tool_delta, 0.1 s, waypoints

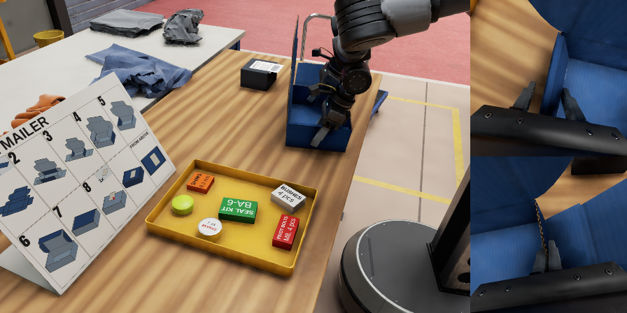R 267 601 1148, -50 86 8, 15 0 99, 3. L 235 595 890, -38 92 4, 19 4 98, 51. Base. Camera 635, 0 60 80, 100 0 0

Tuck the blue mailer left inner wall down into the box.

R498500505500499500502 L498496505501501501499 B500500500
